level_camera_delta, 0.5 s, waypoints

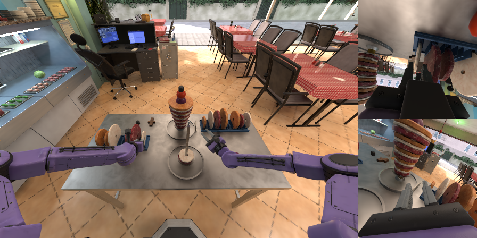R 165 580 462, -41 15 90, 73 -54 42, 28. L -235 607 418, -1 64 77, -100 0 -1, 23. Base. Head 0 45. Camera 719, 0 70 71, 100 0 0

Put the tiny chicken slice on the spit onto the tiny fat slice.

R520503570454546530500 L500500500 B500500500
